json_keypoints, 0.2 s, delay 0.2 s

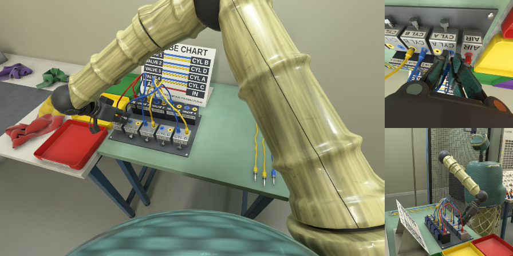R 633 294 929, 51 -29 -81, 50 87 0, 12. Camera 128 1 1449, 65 1 -76, 2 -100 0
{"arm": {"points": [572.1, 329.0, 1026.4, 624.7, 280.0, 929.0, 640.8, 308.2, 928.9]}}

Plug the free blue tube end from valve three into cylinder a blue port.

{"arm": {"points": [572.4, 329.9, 1016.4, 627.7, 286.4, 918.6, 637.6, 303.8, 918.6]}}
